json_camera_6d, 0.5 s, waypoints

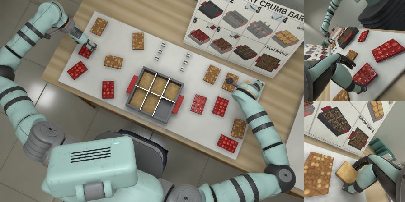R 406 -46 1111, 0 18 98, 87 -49 9, 51, tips 13 7 104, 18 71 105, 3 72 105. L -283 -235 1120, 0 18 98, -89 -45 8, 57, tips 12 -4 104, 17 -74 105, 3 -74 105. Base. Camera 1112, 0 -18 -98
{"right": {"position": [0.406, -0.046, 1.111], "rotation": [-0.495, -0.854, 0.158, 0.869, -0.487, 0.091], "gripper": 0.051, "thumb": [0.013, 0.007, 0.104], "index": [0.018, 0.071, 0.105], "middle": [0.003, 0.072, 0.105]}, "left": {"position": [-0.283, -0.235, 1.120], "rotation": [-0.453, 0.877, -0.160, -0.891, -0.446, 0.083], "gripper": 0.057, "thumb": [0.012, -0.004, 0.104], "index": [0.017, -0.074, 0.105], "middle": [0.003, -0.074, 0.105]}, "base": [0.000, 0.000, 0.000]}

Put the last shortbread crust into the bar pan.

{"right": {"position": [0.403, -0.048, 1.091], "rotation": [-0.503, -0.851, 0.151, 0.864, -0.495, 0.089], "gripper": 0.031, "thumb": [0.014, 0.022, 0.103], "index": [0.018, 0.062, 0.105], "middle": [0.003, 0.067, 0.105]}, "left": {"position": [-0.283, -0.235, 1.120], "rotation": [-0.453, 0.877, -0.160, -0.891, -0.445, 0.083], "gripper": 0.057, "thumb": [0.012, -0.004, 0.104], "index": [0.017, -0.074, 0.105], "middle": [0.003, -0.074, 0.105]}, "base": [0.000, 0.000, 0.000]}
